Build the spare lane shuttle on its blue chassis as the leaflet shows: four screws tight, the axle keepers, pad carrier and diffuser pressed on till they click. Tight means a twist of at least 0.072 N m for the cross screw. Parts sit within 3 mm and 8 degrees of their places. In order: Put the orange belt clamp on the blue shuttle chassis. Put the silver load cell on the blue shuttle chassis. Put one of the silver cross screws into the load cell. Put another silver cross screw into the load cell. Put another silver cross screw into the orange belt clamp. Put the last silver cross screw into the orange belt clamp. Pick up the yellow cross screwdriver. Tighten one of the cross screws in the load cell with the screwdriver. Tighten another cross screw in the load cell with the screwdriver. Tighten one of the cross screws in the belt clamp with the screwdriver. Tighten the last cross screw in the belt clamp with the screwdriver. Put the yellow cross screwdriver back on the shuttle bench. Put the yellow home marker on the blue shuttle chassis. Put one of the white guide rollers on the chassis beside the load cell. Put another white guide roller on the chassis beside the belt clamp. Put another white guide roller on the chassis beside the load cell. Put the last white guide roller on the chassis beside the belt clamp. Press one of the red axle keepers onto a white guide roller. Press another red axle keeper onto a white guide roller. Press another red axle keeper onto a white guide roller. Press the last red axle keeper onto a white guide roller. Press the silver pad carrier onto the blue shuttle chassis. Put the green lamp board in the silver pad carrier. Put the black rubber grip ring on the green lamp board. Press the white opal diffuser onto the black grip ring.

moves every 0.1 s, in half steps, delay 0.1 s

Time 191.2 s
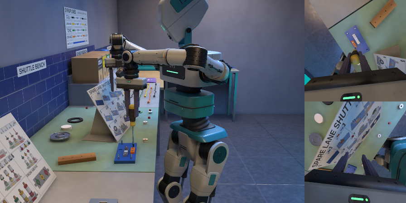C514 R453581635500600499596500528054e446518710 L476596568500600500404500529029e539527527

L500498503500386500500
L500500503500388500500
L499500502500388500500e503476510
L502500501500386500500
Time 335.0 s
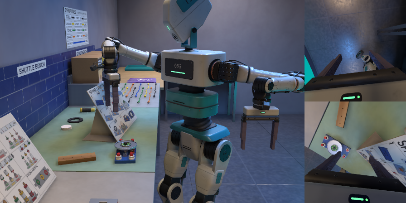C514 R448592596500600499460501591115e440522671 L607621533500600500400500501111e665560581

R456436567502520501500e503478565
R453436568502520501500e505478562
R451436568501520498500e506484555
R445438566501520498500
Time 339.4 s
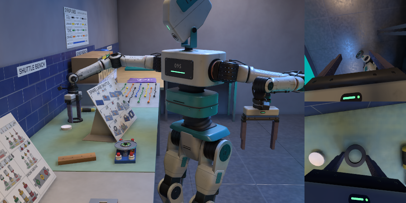C514 R377640691500600500529500596086e441549721 L607621533500600500400500501111e665560581

R502448497
R514428485e511472516
R526422469
R531434443
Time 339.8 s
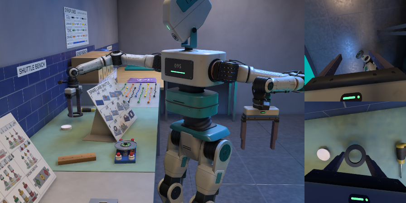C514 R379628688500600500529500596086e443546724 L607621533500600500400500501111e665560581

R530456417
R522474401
R518482398
R515484395
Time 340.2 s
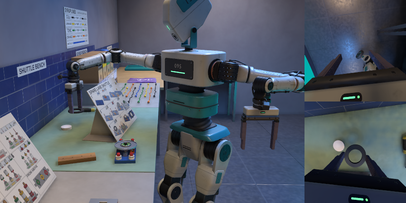C514 R384619670500600501529500596086e441541720 L607621533500600500400500501111e665560581

R513484394
R512484396e482484428
R513484397e485482423
R512482396e489486422
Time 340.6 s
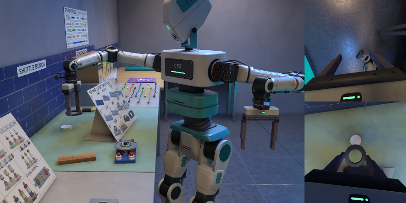C514 R387615647500600501529499596086e436538705 L607621533500600500400500501111e665560581

R512484396e493490417
R513484397
R513484397499498502500
R513486397499492502500
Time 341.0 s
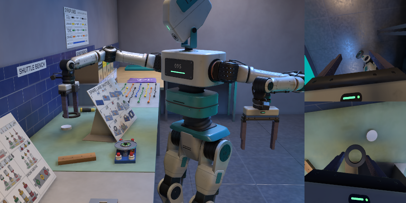C514 R390612624500600500529499596086e435536686 L607621533500600500400500501111e665560581

R513490397500486500500
R519508399500478500500
R526526404499474502500
R532542411499472502500
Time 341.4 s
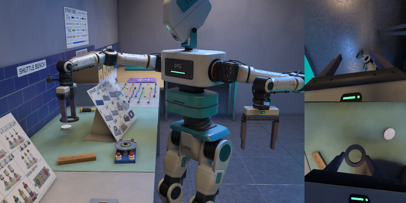C514 R394612602501600501517499599086e438538664 L607621533500600500400500501111e665560581

R539548419499472502500
R552538422499472502500
R564520426499472502500
R579508437500472500500
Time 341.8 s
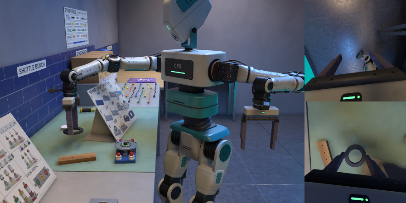C514 R404621584500600500495500600086e444545648 L607621533500600500400500501111e665560581

R590502448500472500500
R598500461498472499500e502472504
R601500474498474499500e498474506
R603500481501474498500e502482504
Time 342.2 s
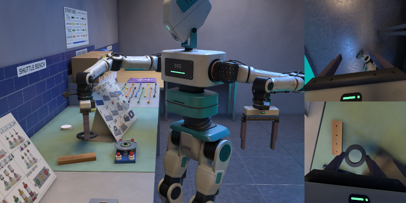C514 R424621574499600500474500597086e447543644 L607621533500600500400500501111e665560581

R604502479501472498500e508488493
R604502476500472497500e512490484
R603502478498472499500e515490477
R601502479500472500500
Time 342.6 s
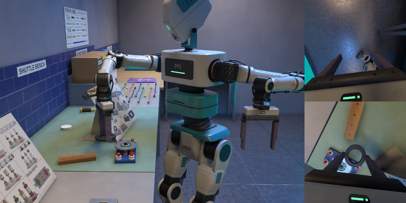C514 R447622569500600500455500589086e448539643 L607621533500600500400500501111e665560581

R597504481500474500500
R578510484501482498500
R553518490501490498500
R526514495500494497500
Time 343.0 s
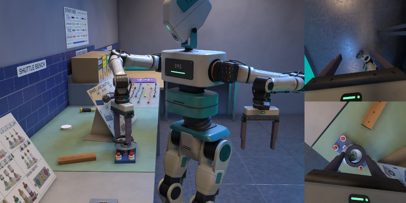C514 R466623565499600501441499581086e453538637 L608621533500600500400500501111e665560581

R507504498498498499500
hold
hold
R500506500
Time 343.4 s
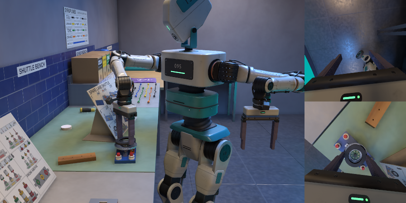C514 R468625564500600500439500580086e454539636 L607621533500600500400500501111e665560581

R500514500
R500518500
R500518500
R500510500
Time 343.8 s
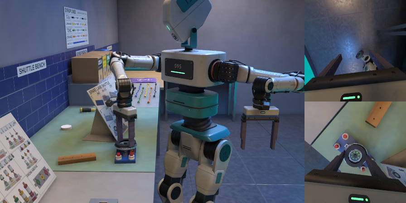C514 R468628565500600500439500580086e454541636 L607621533500600500400500501111e665560581

hold
R499502502
hold
hold
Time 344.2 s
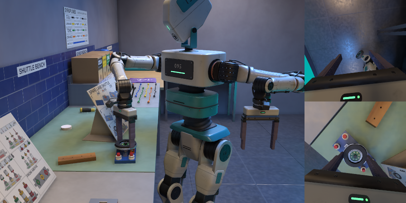C514 R468628565500600500439500580092e454541636 L607621533500600500400500501111e665560581

hold
R500502500500500500512
hold
hold
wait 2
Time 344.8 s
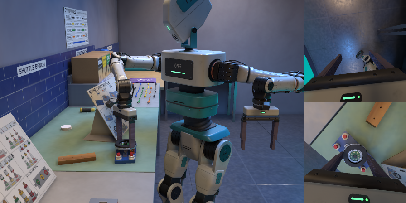C514 R468628565500600500440500580100e454541636 L607621533500600500400500501111e665560581

hold
R500494500
R500484500
R490474500500502500500
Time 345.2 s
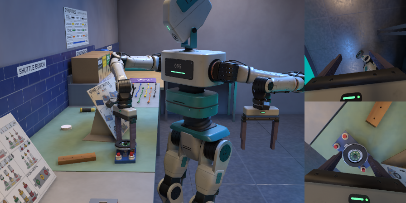C514 R468628565500600500439500580105e454541636 L607621533500600500400500501111e665560581

R472470504500504500500
R447472507500508500473
R419478511500512500500
R400482512500516500500
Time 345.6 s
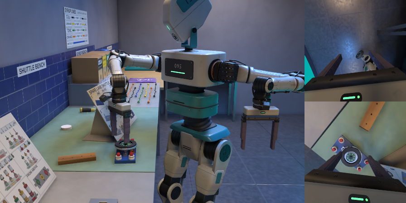C514 R459622566500600500443500582105e452539638 L607621533500600500400500501111e665560581

R393486514500518500500
R394488520500518500500
R397490527502518501500
R397492532502518501500
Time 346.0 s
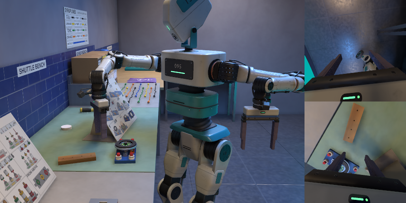C514 R436619570501600500455500589078e448540643 L607621533500600500400500501111e665560581

R400496542499518502500
R404498550499518502500
R406500554502518501500
R414494560502518501500
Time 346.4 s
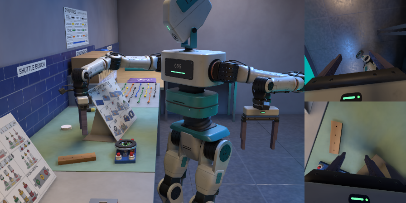C514 R414618579500600500467500594078e445542647 L607621533500600500400500501111e665560581

R425482569499518502500e478484546
R439464577499518502500
R454450580500518500500
R460458585502518501500
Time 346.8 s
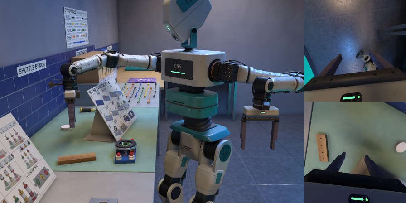C514 R399612595500600499481501598078e441540656 L607621533500600500400500501111e665561581

R461480594502518501500
R460502598501518498500
R460518598501518498500
R462526596500518500500
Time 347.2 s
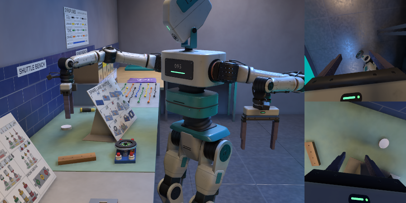C514 R390609616500600500494500600078e436536673 L607621533500600500400500501111e665561581

R463528598500518500500
R463528598500518500500
R460530595500518500500e498508552
R456538590501518498500
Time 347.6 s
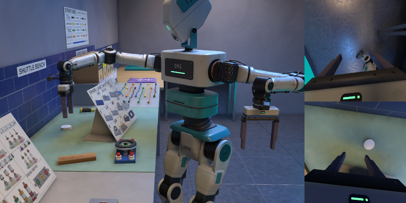C514 R382615637500600499508501600078e434539689 L607621533500600500400500501111e665561581

R453546578500516500500
R461556558502514501500
R474558531502510501500
R490544510
